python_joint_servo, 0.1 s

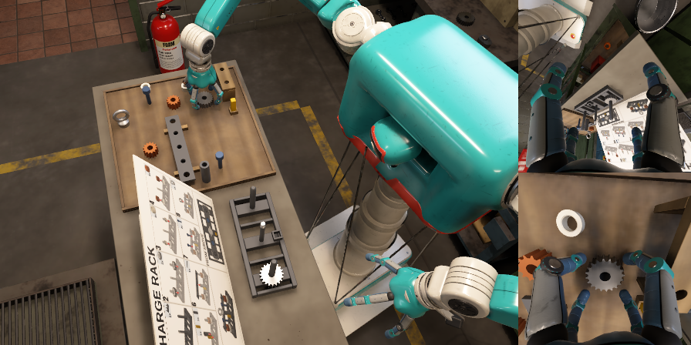R joints 56 100 -80 108 -85 61 77, 347 -522 34, 0 0 -100, -55 84 0, 70, tips 0 -42 123, 42 0 123, 0 41 123, -42 0 123. L joints 123 88 -119 138 -74 45 134, 350 230 189, 18 -36 -92, 33 90 -28, 126, tips 0 73 123, 73 0 123, 0 -73 123, -73 0 123. Torso joints 453. Camera 699 290 1005, -31 -43 -85, -85 53 3
right.servo_j([0.979, 1.751, -1.399, 1.893, -1.481, 1.058, 1.342])
right.gripper.move(0.070)
right.move_thumb(0.000, -0.042, 0.123)
right.move_index(0.042, 0.000, 0.123)
right.move_middle(0.000, 0.041, 0.123)
right.move_ring(-0.042, 0.000, 0.123)
left.servo_j([2.142, 1.541, -2.081, 2.400, -1.294, 0.777, 2.334])
left.gripper.move(0.126)
left.move_thumb(0.000, 0.073, 0.123)
left.move_index(0.073, 0.000, 0.123)
left.move_middle(0.000, -0.073, 0.123)
left.move_ring(-0.073, 0.000, 0.123)
torso.move(0.453)

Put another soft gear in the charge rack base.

right.servo_j([0.961, 1.740, -1.404, 1.889, -1.491, 1.034, 1.333])
right.gripper.move(0.071)
right.move_thumb(0.000, -0.042, 0.124)
right.move_middle(0.000, 0.042, 0.123)
